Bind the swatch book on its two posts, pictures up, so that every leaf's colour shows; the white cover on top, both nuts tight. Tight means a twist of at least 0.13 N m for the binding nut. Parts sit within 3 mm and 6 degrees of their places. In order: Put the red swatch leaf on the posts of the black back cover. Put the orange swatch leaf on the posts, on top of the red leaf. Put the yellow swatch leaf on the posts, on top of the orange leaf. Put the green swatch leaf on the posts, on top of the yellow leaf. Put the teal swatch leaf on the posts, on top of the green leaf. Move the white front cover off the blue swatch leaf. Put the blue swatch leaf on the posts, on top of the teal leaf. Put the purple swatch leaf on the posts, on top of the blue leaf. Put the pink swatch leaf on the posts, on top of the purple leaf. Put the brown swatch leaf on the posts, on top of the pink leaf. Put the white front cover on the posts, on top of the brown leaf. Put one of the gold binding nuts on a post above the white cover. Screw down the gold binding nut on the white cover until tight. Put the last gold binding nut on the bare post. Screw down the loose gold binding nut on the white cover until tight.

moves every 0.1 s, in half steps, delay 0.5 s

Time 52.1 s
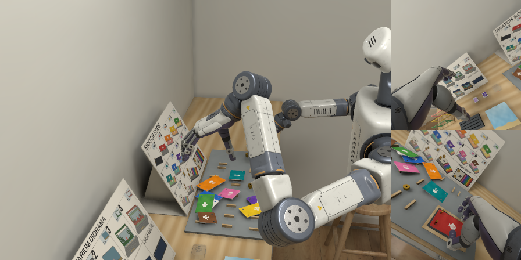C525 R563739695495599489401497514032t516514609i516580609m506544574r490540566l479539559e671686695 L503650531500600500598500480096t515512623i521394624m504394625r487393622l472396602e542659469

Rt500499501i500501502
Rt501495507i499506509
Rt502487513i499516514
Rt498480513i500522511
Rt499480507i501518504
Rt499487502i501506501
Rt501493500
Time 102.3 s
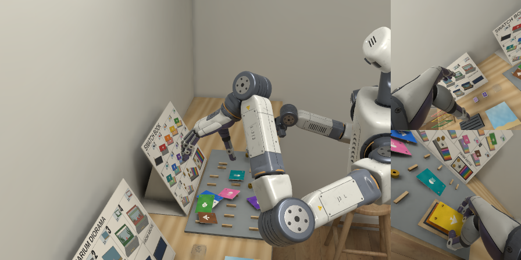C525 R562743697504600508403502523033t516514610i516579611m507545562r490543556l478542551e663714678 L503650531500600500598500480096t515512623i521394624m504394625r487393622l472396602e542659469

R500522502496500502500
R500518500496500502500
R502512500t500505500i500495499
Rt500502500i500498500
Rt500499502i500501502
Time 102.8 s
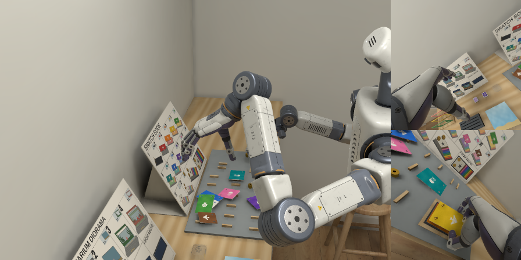C525 R563744697504600507403502523033t516514610i516579611m507545562r490543556l478542551e663714678 L503650531500600500598500480096t515512623i521394624m504394625r487393622l472396602e542659469

Rt499497505i500503506
Rt499495507i500503506
Rt500496506i500504506m500499505r500499502l500500502
Rt500497503i500503503m500498507r500498506l501498505
Rm500498507r500498504l500499503
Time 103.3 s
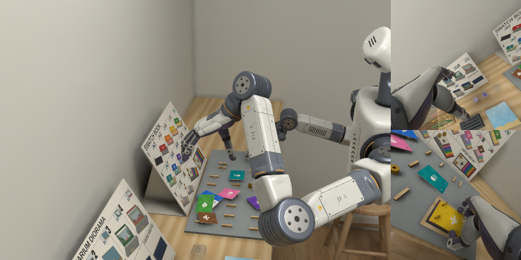C525 R563748697504600504403502523033t516514610i515579611m507545562r490543556l478542551e664715677 L503650531500600500598500480096t515512623i521394624m504394625r487393622l472396602e542659469

Ri500503501m500500505l500499502
Rr500500502l500500502
Ri500503501
Ri499503500
Rr500500502
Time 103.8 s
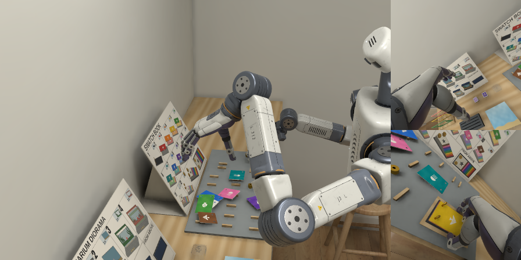C525 R563747697503600505403502523039t515509618i515583619m507543568r490541560l478541554e664715677 L503650531500600500598500480096t515512623i521394624m504394625r487393622l472396602e542659469

Ri499503500l501499501
R500500500 L500496500
R500490500i500503500e496490498 L500488500e500488500
R500474502e496476498 L500474502e500472500
R498458502i501499500m500500501r500499501l500500501e498462500 L500460502e500458500
R500448500m500500502e498454504 L500446500e498450504
R500446500r500500502e500452504 L500446498e498450504
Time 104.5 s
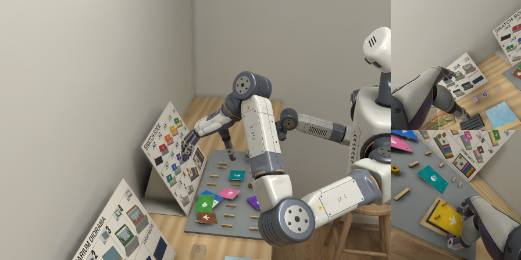C525 R563747697503600505403502523041t515508618i515585619m507543571r490541563l478540557e664715677 L503650531500600500598500480096t515512623i521394624m504394625r487393622l472396602e542659469

R500450500i500499500l500500501e500454502 L500450500e500454502
R500456500m500500501r500500501e500456500 L500456500e500456500
R500456500e500456500 L500456500e500456500
R500456500e500456500 L500456500e500456500
R500458500e500456500 L500456500e500456500
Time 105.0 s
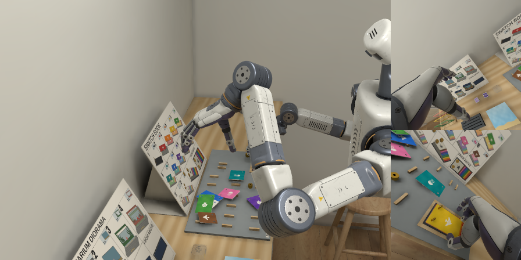C525 R563739697503600504403502523041t515508618i515587619m507543573r490540565l478540558e664706677 L503641531500600500598500480096t515512623i521394624m504394625r487393622l472396602e542650470

R500458500e500456498 L500458500e500458500
R500456500e500454500 L500456500e500456500
R500454500e500454500 L500456500e500454500
R500454500e500454500 L500454500e500454500
R500462500e500456496 L500462500e502458496
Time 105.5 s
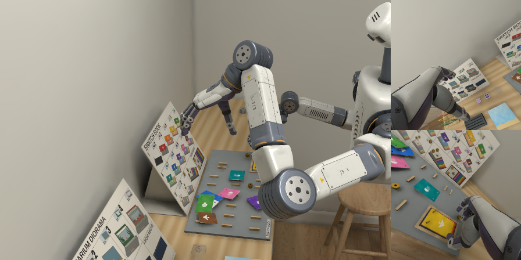C525 R563727697504600504403502523041t515508618i515586619m507543574r490540566l478540559e664695677 L503629531500600500598500480096t515512623i521394624m504394625r487393622l472396602e542639470

R500474500e501464494 L500472500e505468494
hold
hold
hold
hold
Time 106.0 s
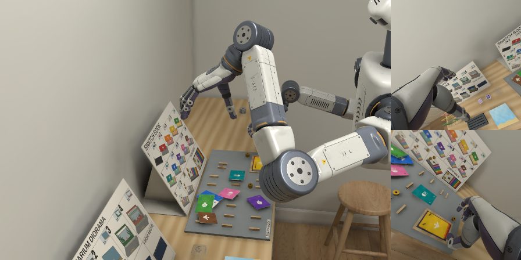C525 R563716697504600504403502523041t515508618i515586619m507543574r490540566l478540559e664684677 L503618531500600500598500480096t515512623i521394624m504394625r487393622l472396602e542628470

hold
R500498498t500500499i500499498
R495500491t500503497i500498499
R486504481t500504500i500495500m500500499r500500499l501500499
R469510463498500498500t500501497i500498496m499500500r500500501l501500500
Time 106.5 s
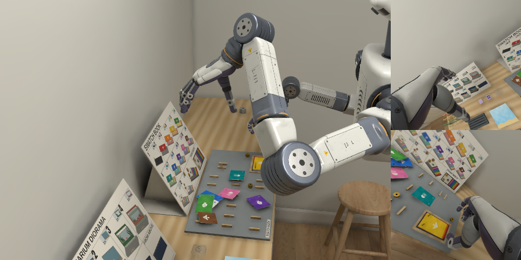C525 R563714697504600504403502523041t515508618i515586619m507543574r490540566l478540559e664682676 L503616531500600500598500480096t515512623i521394624m504394625r487393622l472396602e542626469

R455516448t500501500i500499499r500500501
R438522428498500498500t500504500i500497500m500500499r500500499l500500499
R430526415498500498500t500499500i499500500m500500501r500500499l500500501
R426526407498498498500t500503499i500497498m500500499l500500499
R425526403498498496500t501505499i501495498m500500497r500500497l500500498
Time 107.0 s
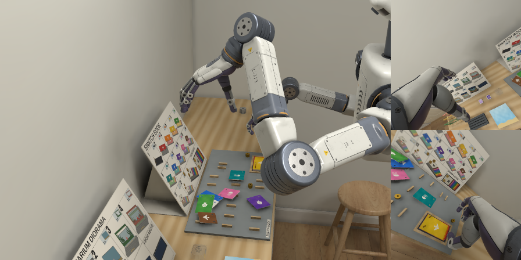C525 R560715693504600504403503523036t515511616i515582617m506543574r490540565l479540559e661683676 L503616531500600500598500480096t515512623i521394624m504394625r487393622l472396602e542626469

R423526402t500499497i500502498m500500501r500500501l500500501
R421524404496500498500t500499499i500501500m500500501r500500501l500500501
R423526404496500498500t500495498i500505499m500500502
R422526408496500498500r500500501
R420528408498500498500
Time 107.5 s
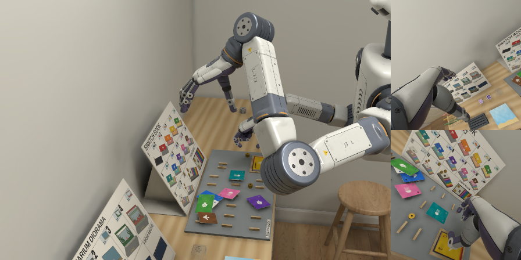C525 R544721673507600503403506522032t515514615i515579615m506543573r490540565l479540558e644691670 L503616531500600500598500480096t515512623i521394624m504394625r487393622l472396602e542626469

R418526408498500498500
R420526406498498498500
R426524409498498498500e422494451
R435522418498500498500e430482475
R444520431498500498500e436476496
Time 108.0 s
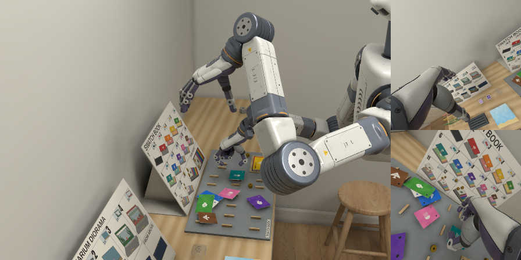C525 R524728650509600500403509522037t515511613i515583614m506543574r490540566l478539559e623697656 L503616531500600500598500480096t515512623i521394624m504394625r487393622l472396602e542626469

R459520448e451476505
R471522463e465482507
R482522478e482488502
R491522487
R497518494498500500500
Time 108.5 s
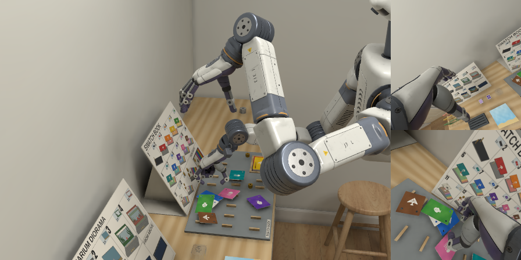C525 R507734628512599499403512521037t515511613i515583614m506543574r490540566l478539559e604695646 L503616531500600500598500480096t515512623i521394624m504394625r487393622l472396602e542626469

R498512498e497496508
hold
hold
hold
hold
